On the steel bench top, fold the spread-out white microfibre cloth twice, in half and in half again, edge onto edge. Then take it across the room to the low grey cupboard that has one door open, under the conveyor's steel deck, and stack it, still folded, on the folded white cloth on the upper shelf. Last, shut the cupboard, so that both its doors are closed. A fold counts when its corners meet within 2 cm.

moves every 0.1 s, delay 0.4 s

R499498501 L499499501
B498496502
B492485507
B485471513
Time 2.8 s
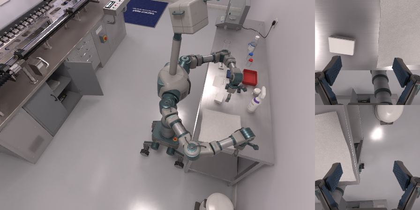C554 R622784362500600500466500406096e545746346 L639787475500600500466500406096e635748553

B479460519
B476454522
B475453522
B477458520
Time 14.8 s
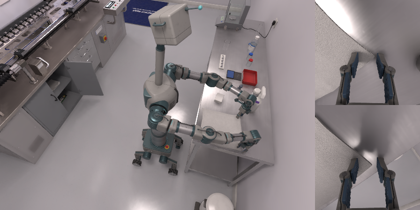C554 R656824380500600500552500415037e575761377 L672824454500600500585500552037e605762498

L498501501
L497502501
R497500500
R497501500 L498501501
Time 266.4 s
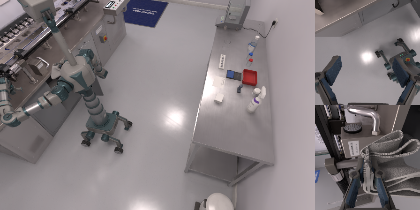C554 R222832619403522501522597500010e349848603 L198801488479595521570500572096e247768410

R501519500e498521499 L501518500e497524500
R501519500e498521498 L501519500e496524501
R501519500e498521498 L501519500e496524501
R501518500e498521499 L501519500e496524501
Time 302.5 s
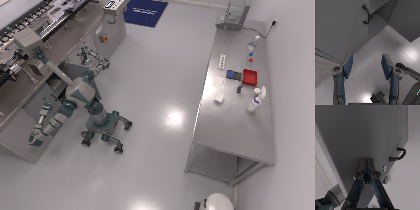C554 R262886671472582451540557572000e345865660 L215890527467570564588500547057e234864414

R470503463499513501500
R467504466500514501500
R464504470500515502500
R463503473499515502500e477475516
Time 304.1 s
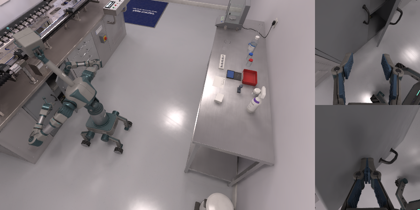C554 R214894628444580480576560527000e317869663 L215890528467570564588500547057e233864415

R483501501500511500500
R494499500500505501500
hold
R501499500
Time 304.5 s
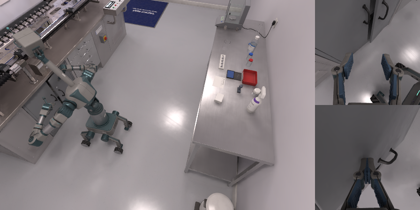C554 R198895626440580497579561504000e301879656 L215890527467570564588500547057e234864414

hold
hold
hold
R501499501
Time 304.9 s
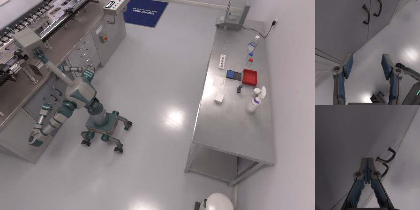C554 R194896626439579503579561496000e296882653 L215890527467570564588500547057e234864414

hold
hold
R514498496500500500519
R527498492500500500538
R532498491
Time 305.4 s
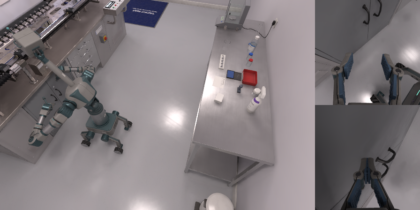C554 R194896627439579503579561496000e296882653 L215890527467570564588500547057e234864414

R531498491500500500540e521494508
R531498491500500500523e521492509
R529498491e519492507
R518498494500500499500
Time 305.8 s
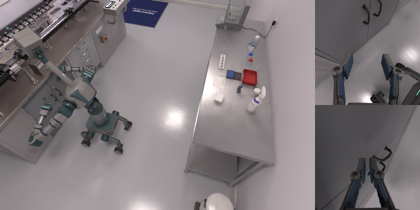C554 R199896625439579503579561496016e301882654 L215890527467570564589500547057e234864414

R507498498
hold
hold
hold
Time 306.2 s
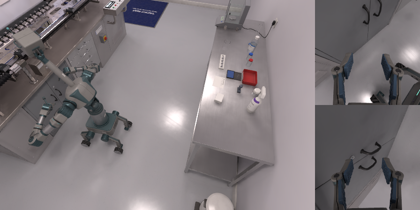C554 R211896622439579503579561496058e312878658 L215890527467570564589500547057e233864414

hold
hold
hold
hold
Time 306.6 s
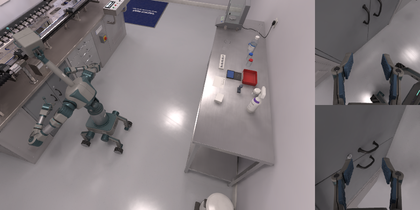C554 R214896621439580503579561496058e313877659 L215890527467570564589500547057e233864414

hold
hold
hold
hold
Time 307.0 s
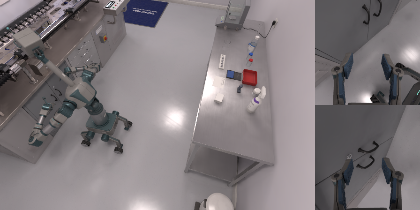C554 R214896621440580503579561496058e312877659 L215890527467570564589500547057e233864414

hold
hold
hold
hold
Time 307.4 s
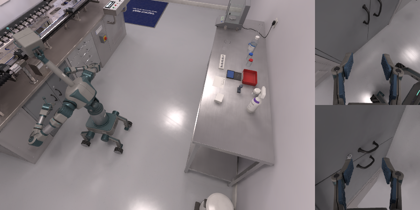C554 R214896621439580503579561496058e312877659 L215890527467570564589500547057e233864414

done
